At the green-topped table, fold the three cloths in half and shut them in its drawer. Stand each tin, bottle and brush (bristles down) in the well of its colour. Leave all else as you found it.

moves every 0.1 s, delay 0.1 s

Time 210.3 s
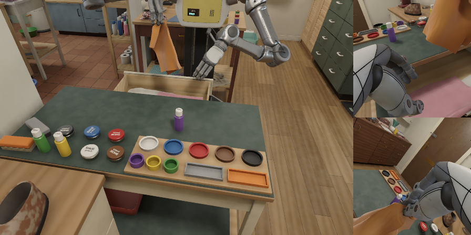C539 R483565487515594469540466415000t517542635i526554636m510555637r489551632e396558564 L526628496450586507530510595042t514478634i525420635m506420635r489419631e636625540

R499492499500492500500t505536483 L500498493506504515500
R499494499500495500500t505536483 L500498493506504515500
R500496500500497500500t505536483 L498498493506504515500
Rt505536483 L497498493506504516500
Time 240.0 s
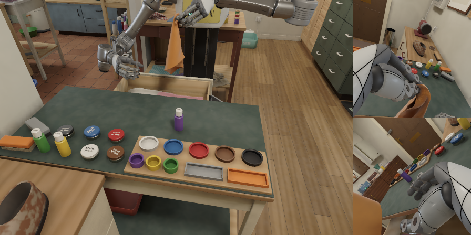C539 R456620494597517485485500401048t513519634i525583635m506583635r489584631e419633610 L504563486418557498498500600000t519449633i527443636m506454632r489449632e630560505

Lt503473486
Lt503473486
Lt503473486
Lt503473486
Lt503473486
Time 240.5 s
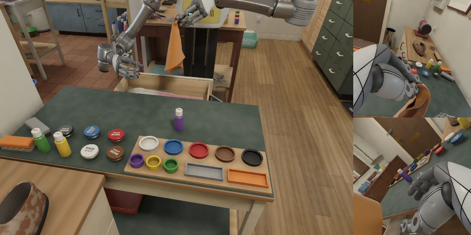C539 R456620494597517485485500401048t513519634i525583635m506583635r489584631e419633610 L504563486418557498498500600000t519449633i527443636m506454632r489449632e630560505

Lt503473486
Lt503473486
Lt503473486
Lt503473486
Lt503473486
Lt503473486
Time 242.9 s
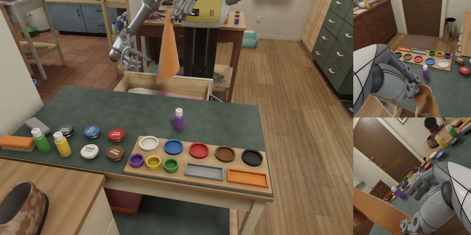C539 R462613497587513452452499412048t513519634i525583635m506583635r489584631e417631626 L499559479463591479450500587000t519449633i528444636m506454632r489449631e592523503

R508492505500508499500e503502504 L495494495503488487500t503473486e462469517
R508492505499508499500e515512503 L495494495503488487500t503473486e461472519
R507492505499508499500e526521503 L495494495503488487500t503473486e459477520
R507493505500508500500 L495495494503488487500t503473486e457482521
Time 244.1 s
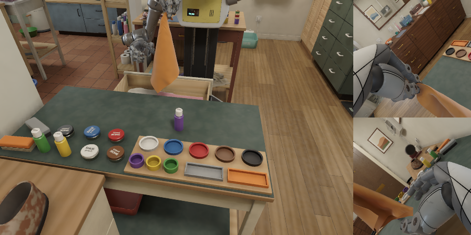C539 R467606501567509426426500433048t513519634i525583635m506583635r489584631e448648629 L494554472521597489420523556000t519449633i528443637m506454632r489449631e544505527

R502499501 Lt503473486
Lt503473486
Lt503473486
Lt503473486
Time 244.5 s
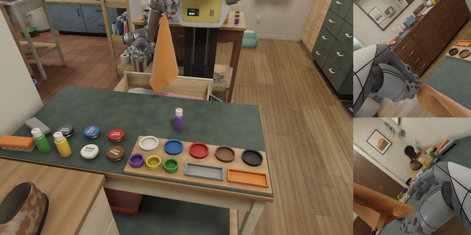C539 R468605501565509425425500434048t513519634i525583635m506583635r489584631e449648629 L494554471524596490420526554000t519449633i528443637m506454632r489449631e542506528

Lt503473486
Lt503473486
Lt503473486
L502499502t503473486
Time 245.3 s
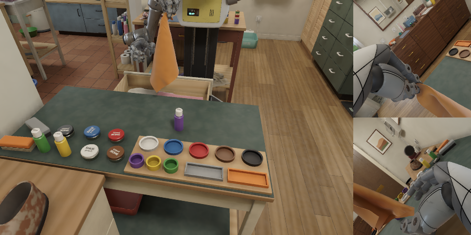C539 R468605501565509425425500434048t513519634i525583635m506583635r489584631e449648629 L494554472524596490420526554000t519449633i528443637m506454632r489449631e542506528

Lt503473486
Lt503473486
Lt503473486
Lt503473486
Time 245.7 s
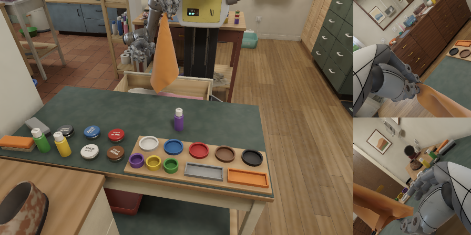C539 R468605501565509425425500434048t513519634i525583635m506583635r489584631e449648629 L494554471524596490419526553000t519449633i528443637m506454632r489449631e542506528

Lt503473486
Lt503473486
R501499500500499500500 Lt503473486
R502498497500497500500 Lt503473486
R504498494500495500500 Lt503473486
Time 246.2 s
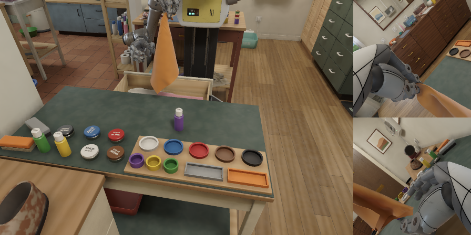C539 R468605501566509426425500434048t513519634i525583635m506583635r489584631e449648629 L494554471524596490419526553000t519449633i528443637m506454632r489449631e542506528

R505497490500493500500 Lt503473486
R506496487499490500500 Lt503473486
R507496484499488500500 Lt503473486
R507496483500488500500 Lt503473486
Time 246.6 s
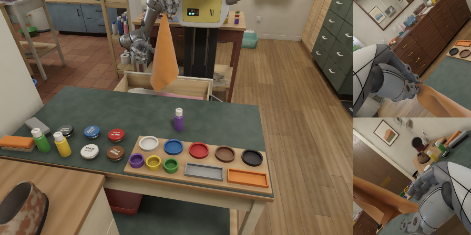C539 R470604496575508434434500425048t513519634i525583635m506583635r489584631e439645624 L494554471524596490420526553000t519449633i528443637m506454632r489449631e542506528

R508496482500488500500 Lt503473486
R508495482500487500500 Lt503473486
R508495483500487501500 Lt503473486
R507496484500488501500 Lt503473486
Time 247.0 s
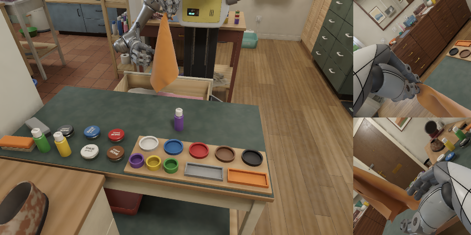C539 R474603489586508449449500414048t513519634i525583635m506583635r489584631e422635614 L494554471524596490420526553000t519449633i528443637m506454632r489449631e542506528

R506496485500490500500 Lt503473486
R505496487500492500500 Lt503473486
R505497491499494500500 Lt503473486
R504498495499496500500 Lt503473486
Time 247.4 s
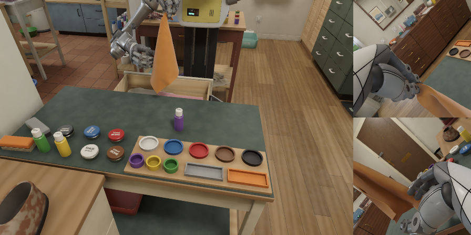C539 R476602483592509462462500408048t513519634i525583635m506583635r489584631e414627604 L494554471524596490420526553000t519449633i528443637m506454632r489449631e542505528

R502498499500498500500 Lt503473486
Lt503473486
R501499501 Lt503473486
Lt503473486
Lt503473486
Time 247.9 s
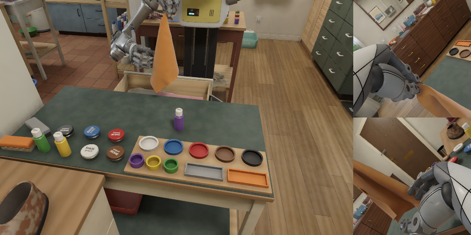C539 R477602482593509465465500406048t513519634i525583635m506583635r489584631e415627601 L494554471524596490420526553000t519449633i528443637m506454632r489449631e542505528

Lt503473486
Lt503473486
Lt503473486
Lt503473486
R502499501500501500500i500499500r500499500 Lt503473486
R503498502500503499500 Lt503473486
R504498503501505498500t500501500m500499500 Lt503473486
R506497505501507498500 Lt503473486
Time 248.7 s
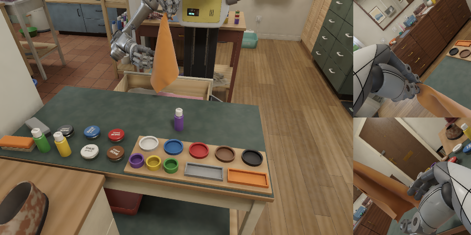C539 R477602482592508463463500407048t513519634i525583635m506583635r489583631e414627602 L494554471524596490420526553000t519449633i528443637m506454632r489449631e542505528

R508497506501509497500m500501500r500499500 Lt503473486
R510496506501511497500t500506499i500497500m500499500 Lt503473486
R510496505501513496500t500501500i500499500 Lt503473486
R509496505501513496500t500502500m500499500r500498500 Lt503473486
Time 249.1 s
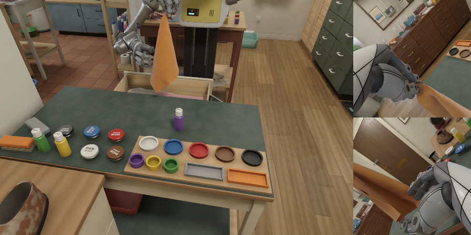C539 R479601484587504451451504413045t514521634i525582635m506583635r489582631e420632605 L494554471524596490420526553000t519449633i528443637m506454632r489449631e542505528

R508497504502513496500t500505500i499497500m500499500r500498500 Lt503473486
R508497503502513496500t500501500i500498500m500498500 Lt503473486
R509497502501511497500t500504499i500497500m500499500r500497500 Lt503473486
R511497499501507499500t500499500i500499500r500499500 Lt503473486
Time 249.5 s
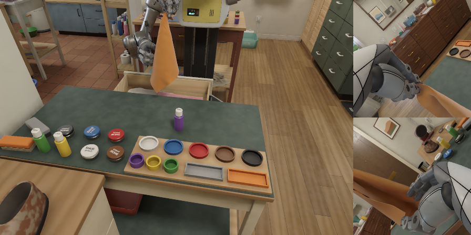C539 R481600485578501437438508422040t514525634i525579635m506581635r489581631e442646607 L494554471524596490419526553000t519449633i528443637m506454632r489449631e542506528

R512497495t500501500i500497500m500497500r500496500 Lt503473486
R511498494500501500500m500496500 Lt503473486
R509499494t500501500i500497500m500496500 Lt503473486
R506499496t500503500m501500500 Lt503473486
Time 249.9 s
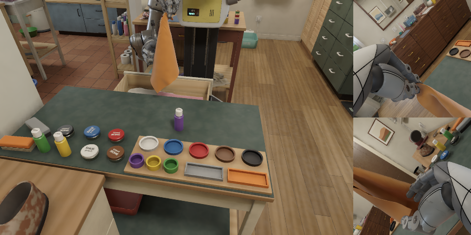C539 R486599483572500431431511428035t514525634i525576635m506578635r489577631e453649604 L494554471524596490419526553000t519449633i528443637m506454632r489449631e542506528

R504499498t501508499i500496499m500499500r500496500 Lt503473486
R503499500t500500501i500500501r500499500 Lt503473486
Rt500498500i500501500m500498500 Lt503473486
Rr500502500 Lt503473486
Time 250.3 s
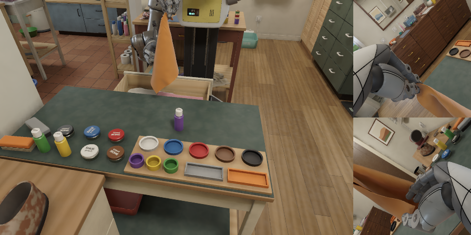C539 R487599481572500431431510428028t515530634i525573635m506576635r489574631e455650603 L494554471524596490420526553000t519449633i528443637m506454632r489449631e542506528

Rt500503500i500496500m500498501r500496500 Lt503473486
Rm500496500 Lt503473486
Rt501504500i500496500m500495500 Lt503473486
Rm500498499 Lt503473486
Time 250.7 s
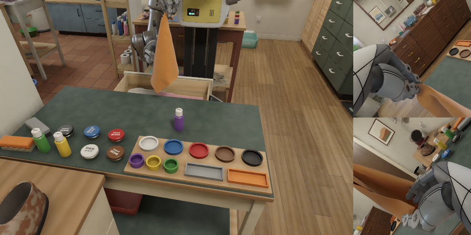C539 R487599481572500431431510428027t515530634i525572636m506573635r489572631e455650603 L494554471524596490420526553000t519449633i528443637m506454632r489449631e542506528

Rt500507498i500496498m500498499 Lt503473486
Rt500501500i500499500m500499500 Lt503473486
Rt500504499i500497499r500496500 Lt503473486
Rt499497501i500502501m500501501r500499500 Lt503473486
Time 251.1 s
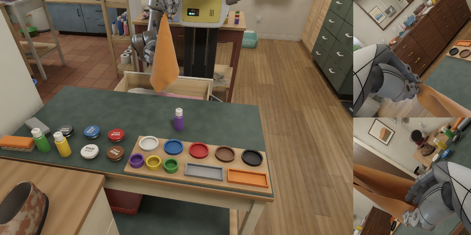C539 R487599481572500431431510428018t516535633i525568634m506570634r489570631e455650603 L494554471524596490419526553000t519449633i528443637m506454632r489449631e542506528

Rt500501501i500499501m500498501r500496500 Lt503473486
Rt500501501i500498501m500495500 Lt503473486
Rt501503500i500496500 Lt503473486
Rt501511497i499493498m500496499 Lt503473486
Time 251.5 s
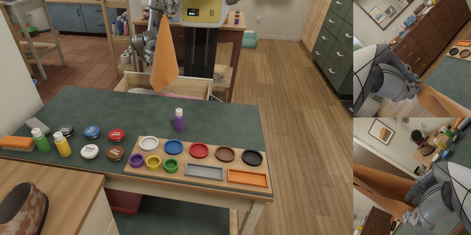C539 R487599481572500431431510428019t516534634i525568636m506569636r489567631e455650603 L494554471524596490419526553000t519449633i528443637m506454632r489449631e542506528

Rt500501500i500499500m500499500 Lt503473486
Rt500502500i500498500m500499500 Lt503473486
Rt500507498i500496499m500497499r500495500 Lt503473486
Rt500499501i500499500m500498500r500497500 Lt503473486
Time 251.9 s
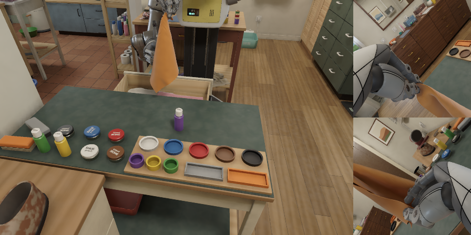C539 R487599481572500431431510428010t517539634i525564635m506565635r489566631e455650603 L494554471524596490419526553000t519449633i528443637m506454632r489449631e542506528

Rt500499501i500500501r500496500 Lt503473486
Rt500505498i500497499m500499499r500496500 Lt503473486
Rt500499500i501500500m500500501r500499500 Lt503473486
Rt499500500i500499500m500500501r500499500 Lt503473486
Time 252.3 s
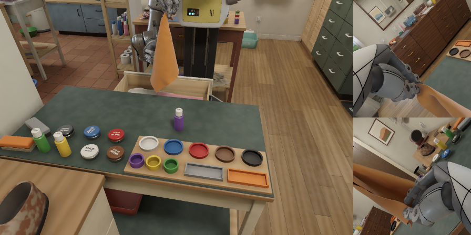C539 R487599481572500431431510428005t517541634i525561635m506562635r489561632e455650603 L494554471524596490420526553000t519449633i528443637m506454632r489449631e542506528

Rt500506499i499496499m500498500r500497500 Lt503473486
Rt501515495i498491497m500496498 Lt503473486
Rt499497501i500501501m500499500r500499500 Lt503473486
Rm500496501r500497500 Lt503473486
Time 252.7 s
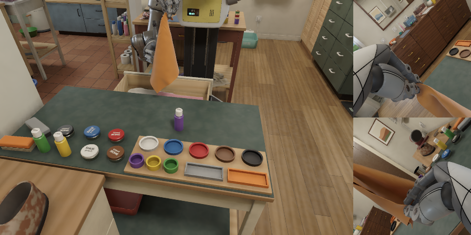C539 R487599481572500431431510428000t518544633i524559635m507561635r489557632e455650603 L494554471524596490420526553000t519449633i528443637m506454632r489449631e542506528

Rr500494500 Lt503473486
Rm500495500 Lt503473486
Rm500494499 Lt503473486
Rm500494499 Lt503473486
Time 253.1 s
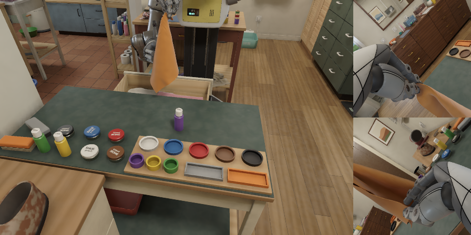C539 R487599481572500431431510428003t517540634i525561636m506556636r489552632e455650603 L494554471524596490419526553000t519449633i528443637m506454632r489449631e542506528

Rt501508498i500494498m500498499 Lt503473486
Rt502519493i498488495m500497497 Lt503473486
Rt503529487i497483493m499494496 Lt503473486
Rt503529487i497484493m499492496 Lt503473486
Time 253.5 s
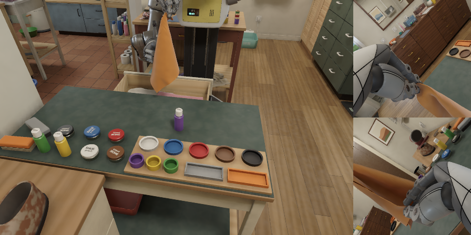C539 R487599481572500431431510428000t517542634i524558635m507554635r489551632e455650603 L494554471524596490419526553000t519449633i528443637m506454632r489449631e542506528

Rt503529487m499492496 Lt503473486
Rt503529487i497484493 Lt503473486
Rt503528487i496483493m500492496 Lt503473486
Rt503527487 Lt503473486
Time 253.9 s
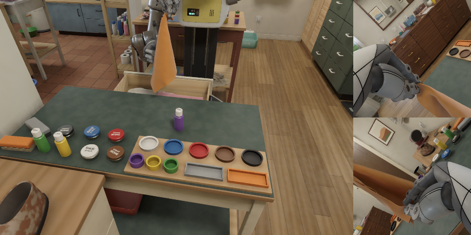C539 R487599481572500431431510428000t518545633i525558635m506553634r489551632e455650603 L494554471524596490420526553000t519449633i528443637m506454632r489449631e542506528

Rt503527487m499492496 Lt503473486
Rt503528487i497482492 Lt503473486
Rt503528487 Lt503473486
Rt503527487 Lt503473486
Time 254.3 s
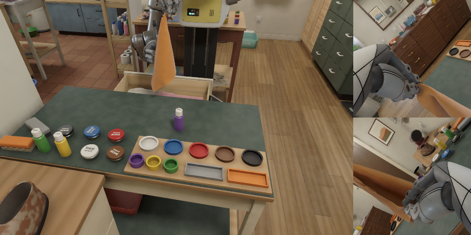C539 R487599481572500431431510428000t518547633i528555635m506552634r489551632e455650603 L494554471524596490420526553000t519449633i528443637m506454632r489449631e542506528

Rt503525487i493487494m500492496 Lt503473486
Rt501518490i493490495 Lt503473486
Rt501517491 Lt503473486
Rt501517491i493487494 Lt503473486
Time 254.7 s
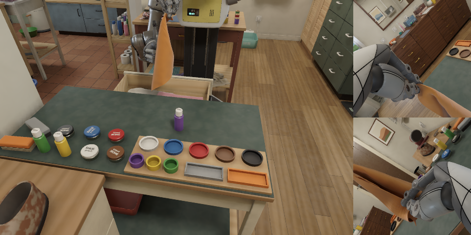C539 R487599481572500431431510428000t520555630i528556635m506546632r489551632e455650603 L494554471524596490420526553000t519449633i528443637m506454632r489449631e542506528

Rt501517491i494482492 Lt503473486
Rt501517491 Lt503473486
Rt501517491 Lt503473486
Rt501517490i498477490 Lt503473486
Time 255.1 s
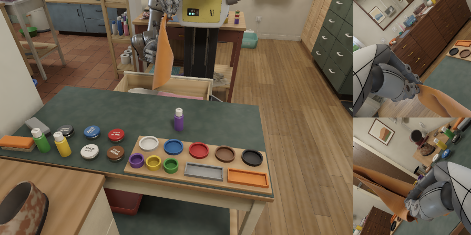C539 R487599481572500431431510428000t520555630i521562637m506545631r489551632e455650603 L494554471524596490420526553000t519449633i528443637m506454632r489449631e542506528

Rt501518490m500499500 Lt503473486
Rt501517490 Lt503473486
Rt501515492i491485493 Lt503473486
Rt501515492 Lt503473486
